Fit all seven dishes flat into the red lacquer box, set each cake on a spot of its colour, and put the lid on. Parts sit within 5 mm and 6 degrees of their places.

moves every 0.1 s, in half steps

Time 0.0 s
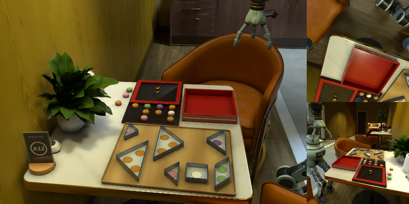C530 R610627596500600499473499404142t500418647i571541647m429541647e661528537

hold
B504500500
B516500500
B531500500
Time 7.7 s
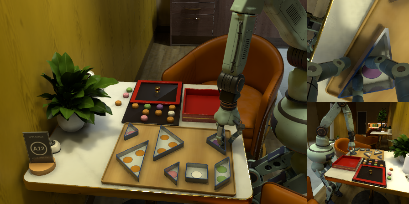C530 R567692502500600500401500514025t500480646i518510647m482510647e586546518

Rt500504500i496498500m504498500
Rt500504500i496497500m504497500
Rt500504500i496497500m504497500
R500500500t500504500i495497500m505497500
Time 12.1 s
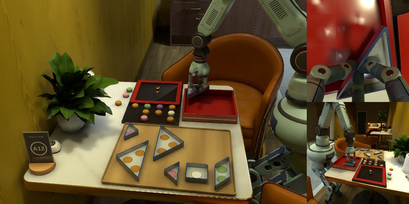C530 R550681585499600501438499578000t500491646i505504645m495504645e591546560

R498508502
R498512502
R498518502
R498524502
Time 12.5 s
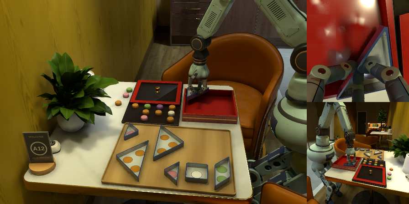C530 R549685586500600501438499578000t500491646i505504645m495504645e589548561

R498524502
R498522502
R498518502
R498514502
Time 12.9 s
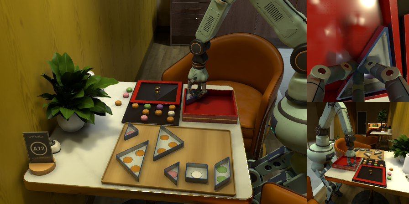C530 R549690586499600501438499578000t500491646i505504645m495504645e586551563

R500510500
hold
hold
R500500500
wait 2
R498500502
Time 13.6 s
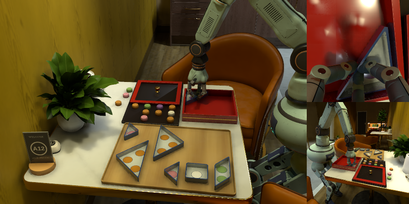C530 R549691586499600501438499578000t500491646i505504645m495504645e585552563

R497502504
R497504504
R497504504500498500500
R499504504
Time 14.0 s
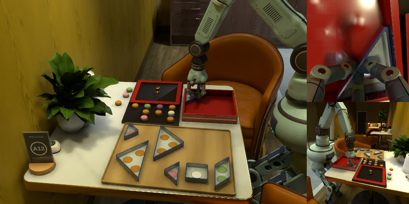C530 R548691587499600501437499578000t500491646i505504645m495504645e584553564

R500504502
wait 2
Rt500511494i486492491m514492491
Rt500501500i499500500m501500500
Rt500498500i502501500m498501500
Rt500496500i503502500m497502500
Rt500490500i510505500m490505500
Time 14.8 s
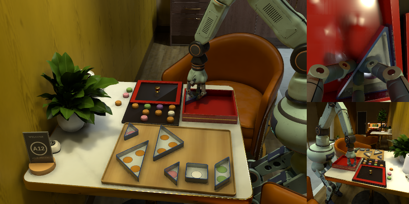C530 R548692587499600501437499578004t500487646i507505646m493505646e584553564

Rt500486500i511506500m489506500
Rt500492501i510505501m490505501
Rt500498500
hold
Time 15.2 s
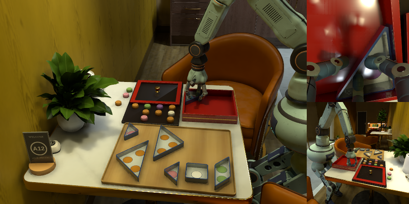C530 R548692587499600501437499578027t500477646i518511646m482511646e584553564

Rt500501500i503501501m497501501
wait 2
R500494500t500499500i504502500m496502500
R500484500
R500472498i502501500m498501500
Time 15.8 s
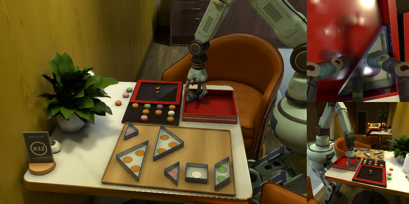C530 R548689587499600501437499578033t500476647i522513646m478513646e585552563

R500464498t500499500i499500500m501500500
R499454494
R501448484500498500500
R504458456500492500500
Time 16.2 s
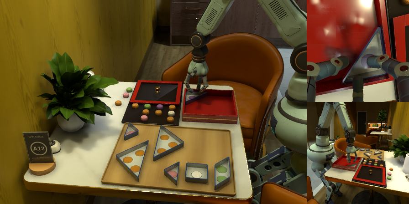C530 R548679584499600501436499577033t500476647i521512646m479512646e591546560

R509472428498488498500
R511488413498486498500
R510496406500484500500
R509498402500482500500
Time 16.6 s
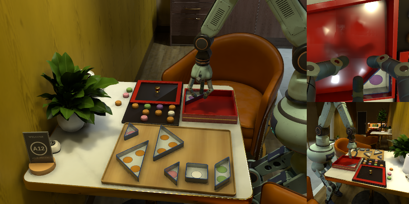C530 R550677567500600501429499570032t500476647i521512646m479512646e594541551

R507496402498482500500
R511498402498484500500
R512500407498484500500
R515500405498482500500
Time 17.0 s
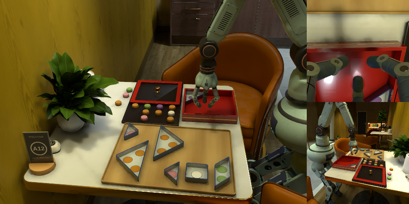C530 R553676544500600501419499559032t500476647i521512646m479512646e596538542

R517500403498484500500
R513500401498484500500
R509500400498484500500
R507498400498484500500
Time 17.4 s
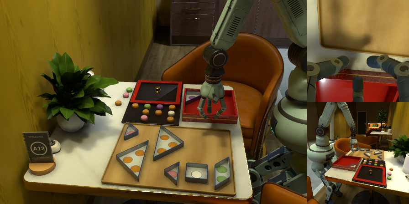C530 R556676525500600501414499550032t500476647i521512646m479512646e596537533

R506496397498482500500
R507496400498482500500
R511498402498484500500
R513500403498484500500
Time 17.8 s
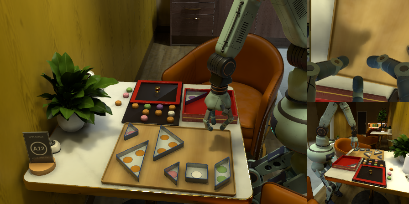C530 R558676500499600501407499537032t500476647i521512646m479512646e596538524

R511500402498484500500
R513500403498484500500
R513500403498482500500
R511500402498482500500
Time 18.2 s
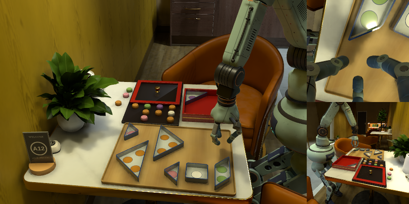C530 R561675479499600501403499525032t500476647i521512646m479512646e596540514

R509498402498484500500
R511498417498486500500
R510500433498488500500
R507500448498490500500
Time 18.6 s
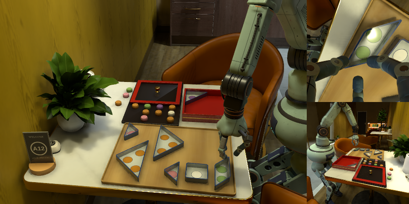C530 R563675462499600501401499515032t500476647i521512646m479512646e596543504

R504500464498494500500
R501500482
hold
hold
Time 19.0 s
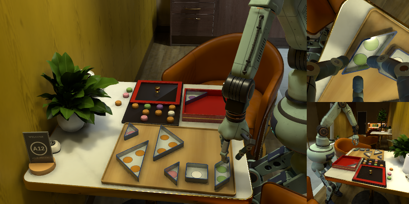C530 R563675458499600500401499513032t500476647i521512646m479512646e596544502

hold
R500506500
R502516500
R502526500
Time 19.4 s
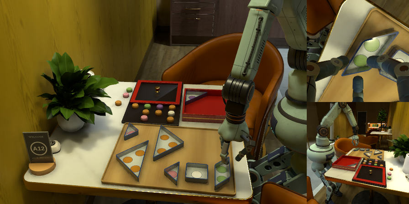C530 R563677458499600500401499513032t500476647i521512646m479512646e595545501

R502534500
R502540498
R500544498
R500538500
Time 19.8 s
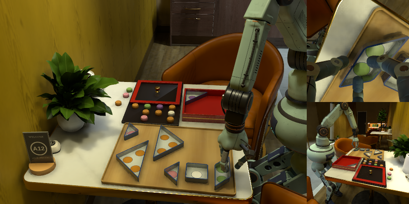C530 R564686458500600500401500513032t500476647i521512646m479512646e591550497

R500532502
R500524502
R500518502
R500514502
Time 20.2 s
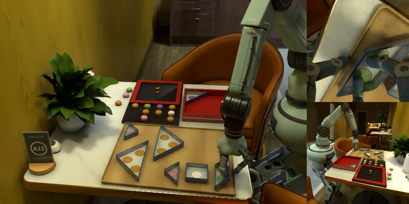C530 R564691458499600500401499513032t500476647i521512646m479512646e589553495

R500510500
R500506500
hold
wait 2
Ri496497500m504497500
